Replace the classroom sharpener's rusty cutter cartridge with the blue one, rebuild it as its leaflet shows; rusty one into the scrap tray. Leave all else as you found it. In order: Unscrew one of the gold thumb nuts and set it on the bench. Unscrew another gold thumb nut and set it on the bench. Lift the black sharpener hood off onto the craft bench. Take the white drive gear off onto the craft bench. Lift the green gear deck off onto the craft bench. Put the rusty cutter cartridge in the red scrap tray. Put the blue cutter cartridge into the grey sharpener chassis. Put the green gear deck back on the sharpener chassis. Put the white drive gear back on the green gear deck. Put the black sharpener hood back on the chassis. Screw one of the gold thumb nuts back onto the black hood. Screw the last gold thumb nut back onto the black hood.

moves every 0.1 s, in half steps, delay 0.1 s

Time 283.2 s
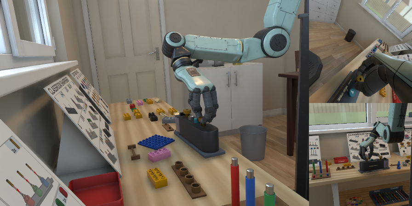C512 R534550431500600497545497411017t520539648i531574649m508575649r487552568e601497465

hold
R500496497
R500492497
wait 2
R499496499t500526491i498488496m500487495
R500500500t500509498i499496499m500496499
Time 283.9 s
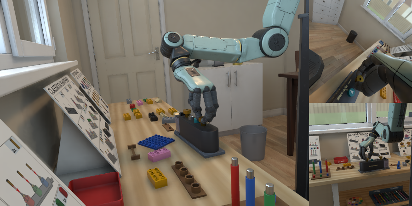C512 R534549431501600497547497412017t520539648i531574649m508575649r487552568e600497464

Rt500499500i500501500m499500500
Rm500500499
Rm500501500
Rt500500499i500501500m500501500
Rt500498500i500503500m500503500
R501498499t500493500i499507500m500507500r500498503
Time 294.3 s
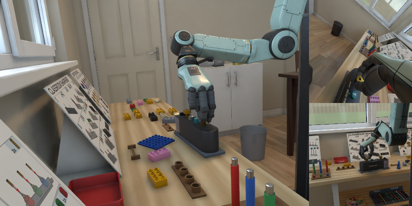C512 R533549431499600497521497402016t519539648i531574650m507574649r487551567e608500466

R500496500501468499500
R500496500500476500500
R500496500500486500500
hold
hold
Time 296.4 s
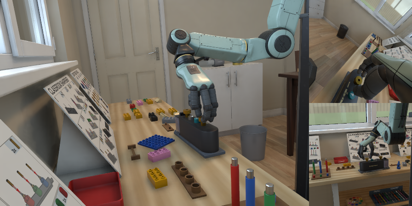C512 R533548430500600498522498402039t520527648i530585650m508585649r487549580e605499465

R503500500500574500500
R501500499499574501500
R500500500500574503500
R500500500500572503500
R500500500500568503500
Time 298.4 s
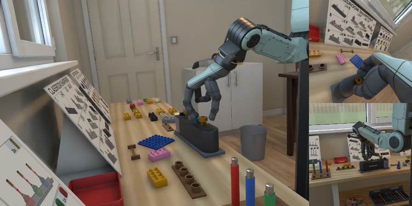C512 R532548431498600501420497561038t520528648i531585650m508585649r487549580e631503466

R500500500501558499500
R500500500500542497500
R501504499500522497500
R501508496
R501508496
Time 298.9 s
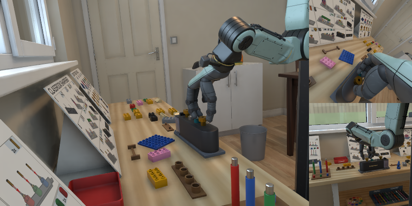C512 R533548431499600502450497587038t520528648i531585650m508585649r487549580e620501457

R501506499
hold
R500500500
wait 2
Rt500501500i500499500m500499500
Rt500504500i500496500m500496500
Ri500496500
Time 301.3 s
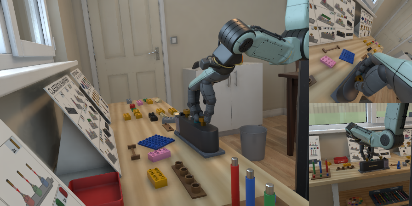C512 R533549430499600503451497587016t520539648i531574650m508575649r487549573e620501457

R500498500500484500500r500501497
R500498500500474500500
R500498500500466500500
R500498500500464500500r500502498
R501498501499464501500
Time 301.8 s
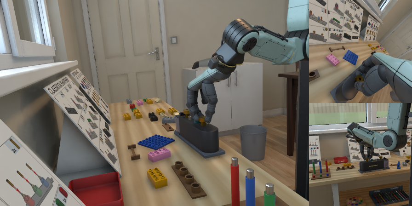C512 R533549430499600503435497576016t520539648i531574650m508575649r487550569e624502460

R501498501499464501500
R500498500500464500500
R500498500500464500500
R501498501499462501500
R501498501499462501500
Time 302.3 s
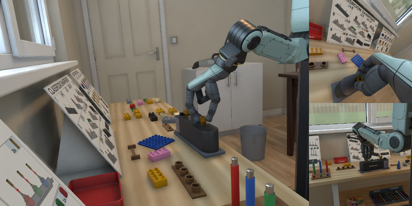C512 R533549430499600502413498549016t520539648i531574650m508575649r487552567e632503466

R500498500500464500500
R500498500500464500500
R500498500499464501500
R500498500499464501500
R500498500500464500500
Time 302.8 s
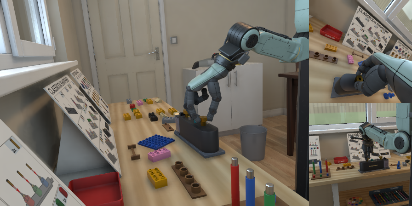C512 R533549430498600501401498515016t520539648i531574650m508574649r487552567e639503470

R500498500500464500500
R500498500500464500500
R500498500500464500500
R500498500500464500500
R500498500499464499500
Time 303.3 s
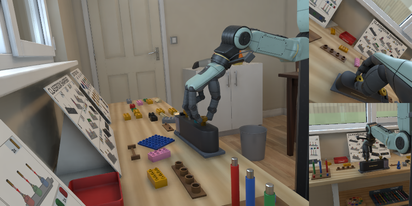C512 R533549430497600501402498481016t520539648i531574650m508574649r487552567e642502471

R500498500499464499500
R500498500500464500500
R500496500500462500500
R500496500500462500500
R500498500500464500500
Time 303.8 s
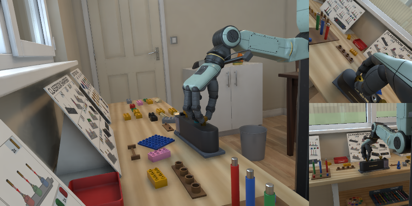C512 R533549430498600500415498448016t520539648i531574650m508574649r487552567e640503469

R500498500500464500500
R500496500500464500500
R500496500499464499500
R500498500499464499500
R500498500500464500500
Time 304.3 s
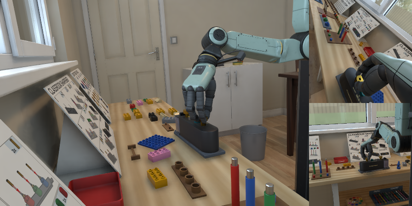C512 R533549431497600498438497422016t520539648i532574650m508574649r487552567e634503468

R500496500501464499500
R500496500501464499500
R500496500500464500500
R500496500500462500500
R500496500500462497500
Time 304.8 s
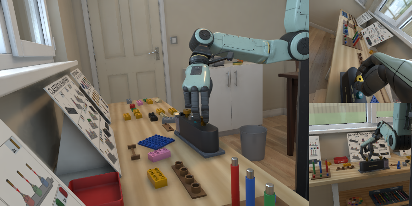C512 R533549431498600498469497405016t520539648i532574650m508574649r487552567e624502467

R500496500500464497500
R500496500500464500500
R500496500500464500500
R500496500500464500500
R500496500500464500500
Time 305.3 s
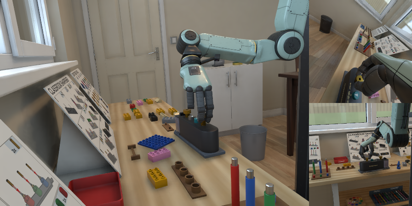C512 R533549431499600497504497400016t520539648i532574650m508574649r487552567e613501466

R500496500501464499500
R500496500501464499500
R500496500500464500500
R500496500500472500500
R500496500501480499500
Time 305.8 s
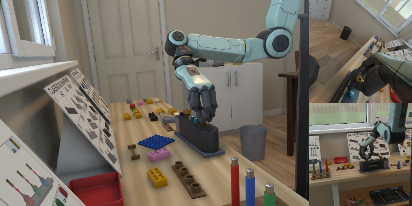C512 R533549431500600497538497407016t520539648i532574650m508574649r487552567e603498465

R500496500501488499500t503534486i496480493
R500496500500496500500
hold
hold
R501498501t501518495i498490497m500492497
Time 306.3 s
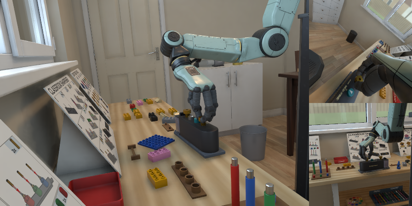C512 R533549431500600497547497412016t520539648i531574650m508574649r487552567e600497464

R501500501t501500500i501500500m500499500
Rt500499500i500501500m500501500
hold
R500502500t500500499i499501499m500501499
Ri500501500
Rt500496500i500505500m500505500r500500501
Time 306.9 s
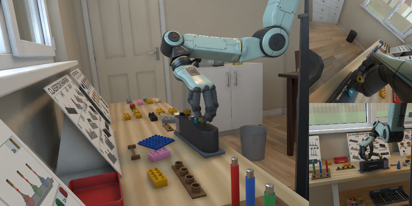C512 R533549431500600497547498412021t520536648i532576650m507576649r487552567e600497464

R501498499t500491500i499509499m500509500r500498505
R501492499t499491501i499508500m501509501r500498506
R501490499500504500500t499495500i499504500m501504500r500499506
R501494499500520500500r500499506
R501498499500536500500m500499500r500499506
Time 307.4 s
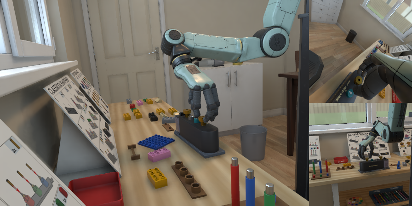C512 R534548431500600498544498410039t519527648i531585650m508586650r487550574e600497464

R500500500500554500500r500499504
R500500500500568500500r500499502
R501500501499574501500
R501500499499574501500t500500501
R501500499500574500500
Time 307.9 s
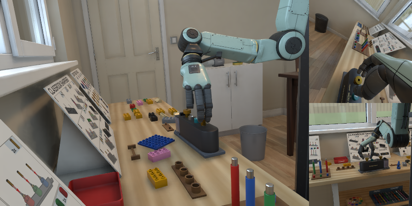C512 R533547431499600498487498401038t519527648i530585650m508585650r487548579e615501467

R500500500501572501500
R501500501500570503500
R500500500500568503500
R500500500501564501500
R500500500501558501500
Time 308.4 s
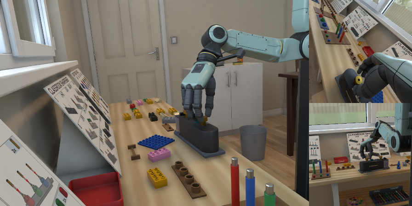C512 R533547430499600499428498430038t519527649i530585650m508585650r487548579e634503468

R500500500500556503500
R500500500500556503500
R500500500501554501500
R499500499501554501500
R500500497500554500500
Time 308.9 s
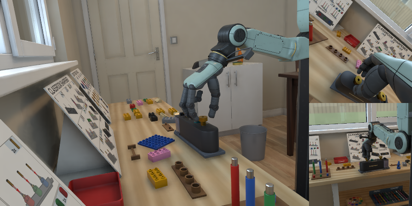C512 R533547431498600500403498477038t519527649i530585650m508585650r487548579e642503470

R501500499500554500500
R500500500500556500500
R500500500500560500500
R500500500501564499500
R499500499501570499500
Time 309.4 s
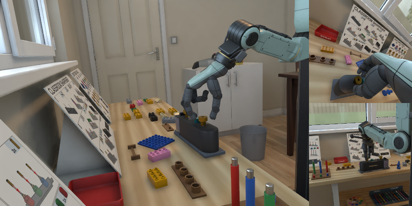C512 R533547431497600501405497532038t519527649i530585650m508585650r487548579e637503470

R499502499501572499500
R499500499501574499500
R500500500500564497500
R501500499500548497500
R501502499500530497500
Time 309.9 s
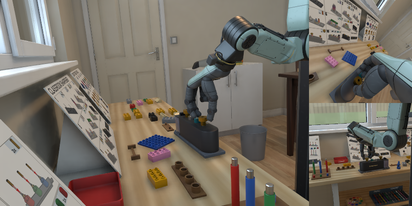C512 R532547431498600502443497582038t519527649i530585650m508585650r487548579e623502460

R500506497
R500508497501502499500
R500506497
R501504499
hold
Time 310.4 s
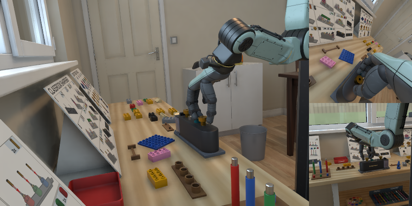C512 R533549431499600503451497587038t519527649i530585650m508585650r487548579e620501457

R500500500
hold
Rt500501500
Rt500505500i500497500m500496500
Rt500506500i500495500m500495500
Rt500506500m500495500
Rt500505500i500495500m500495500
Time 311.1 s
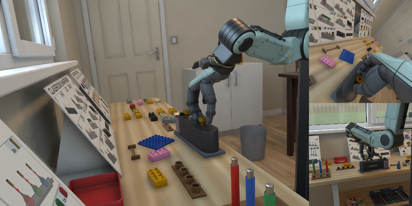C512 R533549431499600503451497587029t520532649i530581650m508581650r487548579e620501457

Rt500505500i500495500m500495500
Rt500505500i500495500m500495500
Rt500500499i500495500m500499500
Rt501509497i500496499m500496498
Rt502523492i499491496m499490495r500500497
Rt503533487i498486494m499485493r500500496
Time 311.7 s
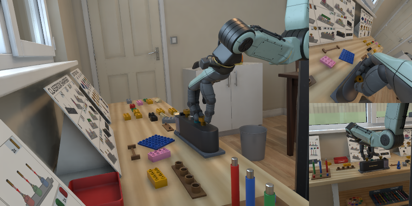C512 R533549431499600503451497587019t520537648i531575650m508576650r487548579e620501457

Rt502526491i498489496m499488495
Rr500500497
Rr500500497
Rm500489496r500500497
Rr500501497
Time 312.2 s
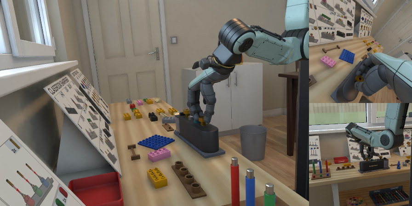C512 R533549430499600503451497587017t520539648i531575649m507575649r487548573e620501457

R500498500500494500500r500501497
R501498501500488500500
R501496501500478500500r500501497
R501498501500468500500
R501498501500464500500t503528489i498486495m500487494r500501498
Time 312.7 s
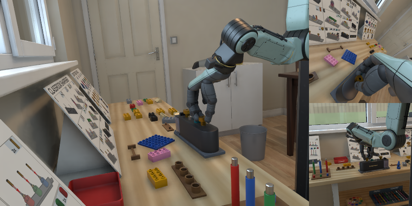C512 R533549430499600503440497580017t520539648i531575649m508575649r487550569e622502459

R501498501499464501500t504532487i498485495m499485493r500502499
R500498503499464501500t504535485i497483494m499484492
R500496503500464500500m499484493
R499496501500464500500
R499496501499462501500
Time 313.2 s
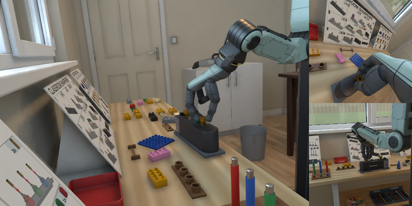C512 R533549430499600502416498555016t520539648i531575649m507574649r487552567e630503465

R500496503499462501500
R500496500499464501500
R500496500500464500500
R500496500500464500500
R499496501499464501500
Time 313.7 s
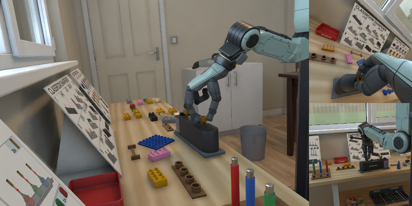C512 R533549430499600502402498522016t520539648i530575649m507574649r487552567e637503469

R499496501499464501500
R500496500499464501500
R500496500499464501500t502535485
R500496500500464500500
R500496500500462500500
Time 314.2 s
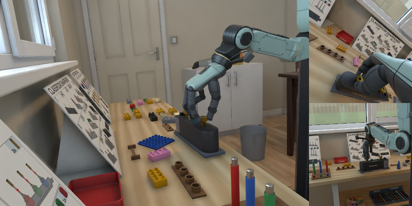C512 R533549430498600500401498487016t520539648i530575649m507574649r487552567e642502471

R499496501499462501500
R499496501499464501500
R500496500500464500500
R500496500500464500500
R499496501500464500500
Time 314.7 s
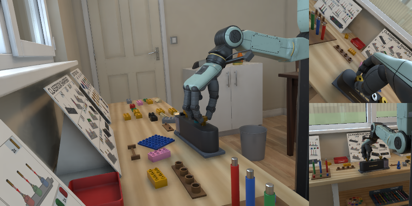C512 R533549430497600500412497453016t520539648i530575649m507574649r487552567e642503470

R500496500500464500500
R500496500500464500500
R499496501499464499500
R500496500500462497500
R500496500501462499500
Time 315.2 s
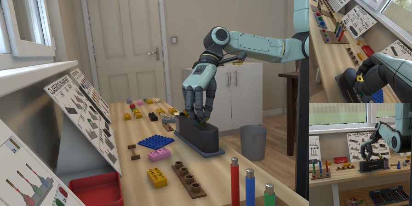C512 R534549431498600498433497426016t520539648i530575649m507574649r487552567e636503468

R500496500500464500500
R500496500500464500500
R500496500500464500500
R499496499501464499500t502534486i497482494
R499496499500464497500
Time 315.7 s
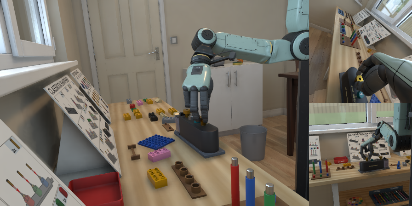C512 R534549431497600498463497407016t520539648i530575649m507574649r487552567e627503467

R500496500499464499500
R500496500500464500500
R500496500501462499500
R500496500501462499500
R500496500501464499500
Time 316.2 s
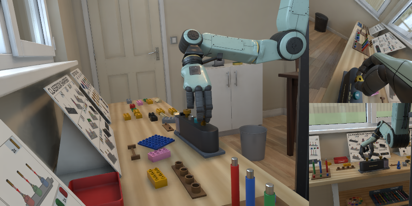C512 R534549431499600497498497400016t519539648i530575650m507574649r487552567e616501467

R500496500500464500500
R500496500500464500500
R500496500501464499500
R499496499501464499500
R500496500500468500500
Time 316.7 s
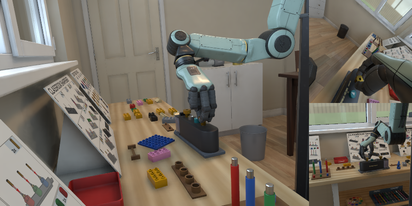C512 R533549431500600498532498405016t519539648i530575650m507574649r487552567e606499466

R500496500500476500500
R500496500501486499500
R500496500501494499500
hold
hold
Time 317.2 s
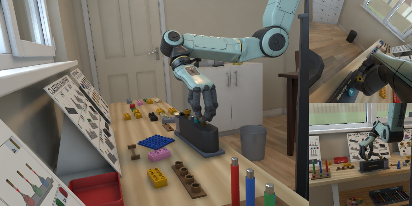C512 R533549431501600498547498412016t519539648i530575650m507574649r487552567e600497464

R501498499t501525491i498487495m500489495
R501500499t500507498i500496499m500497499
Rt500500499i500501500m500501500
Rt500500499
Rt500501500i499501500m500501500
Rt500501500i500501500m500501500
Rt500498500i500503500m500504500
R500498500t500492500i500508500m501508500r500498504
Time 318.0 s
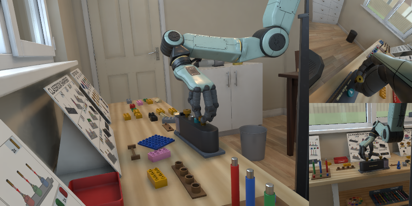C512 R533549431501600498546498411022t519536648i530578650m507577649r487552567e600497464

R501492499t500489500i500508500m501509500r500499506
R500490497500508500500t500493500i500505500m501505500r500499506
R500494497500522500500t500498500i501500500m501501500r500499506
R500498500499540501500r500498505
R501500501499558501500i500499500r500498505
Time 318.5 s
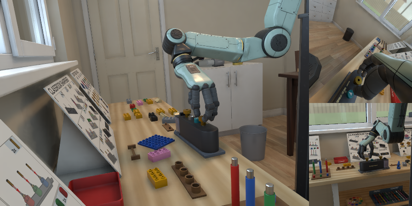C512 R533547431500600498536498407039t519527648i531585650m508585649r487550576e602498465

R501500501500570500500r500499503
R500500500500574500500
R501500499499574501500
R501500499500572503500
R501500499501572501500
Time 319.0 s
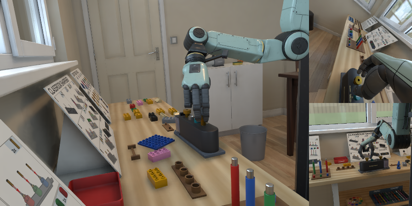C512 R533547430499600498470498405038t519527648i530584650m508585649r487548580e620502467

R500500500500570500500
R500502500500566503500
R500502500500562503500
R503500500500558503500
R500500500501556501500
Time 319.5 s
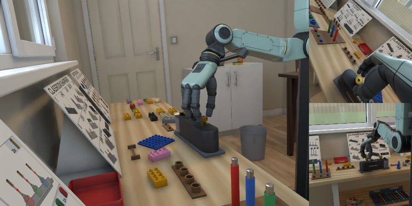C512 R533547430498600499419498441038t519527648i530584650m508585649r487548580e637503468

R500500500501554501500
R500500500501554501500
R501500499500554500500
R501500499500554500500
R500500500500556500500
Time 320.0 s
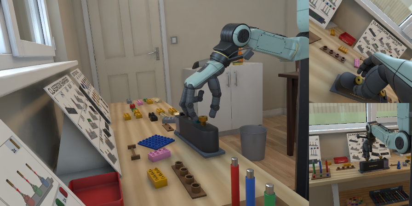C512 R533547430498600500401498489038t519527648i530584650m508585649r487548580e641503471

R499500499500558500500
R499500499501560499500
R500500500501564499500
R499500499500570500500
R499500499501574499500
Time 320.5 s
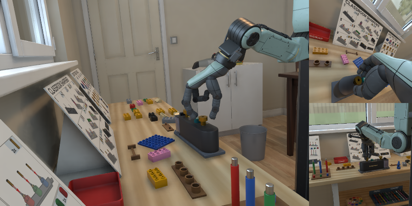C512 R533547431498600501411498546038t519527648i530584650m508585649r487548580e634503468

R501500499501572499500
R501500499501560499500
R500502500500546497500
R501504499500526497500
R500506497
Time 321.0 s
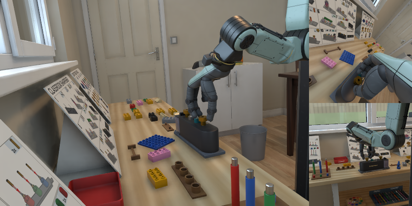C512 R532547431498600502449497586038t519527648i530584650m508585649r487548580e621502458

R500508497
hold
R500504500
R500502500
hold
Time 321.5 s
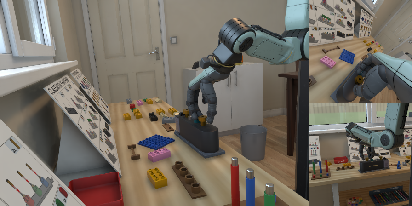C512 R533549431499600502450497587038t519527648i530584650m508585649r487548580e620501457

hold
Rt500502500i500498500m500498500
Rt500505500i500496500m500496500
Ri500496500m500496500
Rt500504500i500496500m500496500
Rt500504500i500496500m500496500
Ri500496500m500496500
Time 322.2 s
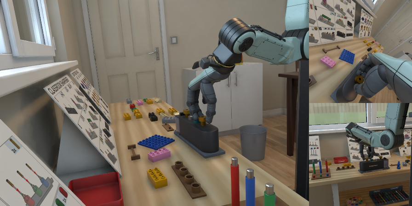C512 R533549431499600502450498587028t519532648i530579650m508579649r487548580e620501457

Rt500504500i500495500m500496500
Rt500504500i500495500m500496500
Rt500504500i500501500m500501500
Rt501510497i499495498m500496498r500500499
Rt502523492i498488496m499489495r500500497
Rt504534485i497481493m499482492r500500496
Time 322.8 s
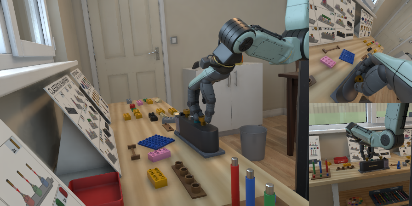C512 R533549431499600502450498587020t519537649i531576650m508577650r487548579e620501457

Rt504533486r500500496
Rt504533486i497481493m499483493r500500497
Rr500500497
Rr500500497
Rr500501497
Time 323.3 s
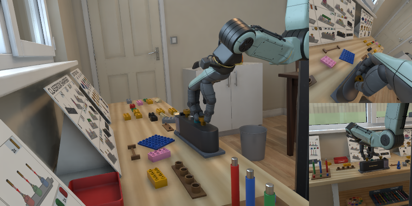C512 R533549430499600502450497587017t520539648i530575650m507574649r487548574e620501457

R500498500500498500500r500501497
R500498500500490500500
R500498500500482500500t503533486r500501498
R501498501500472500500
R501498501500466500500i498481493r500501498
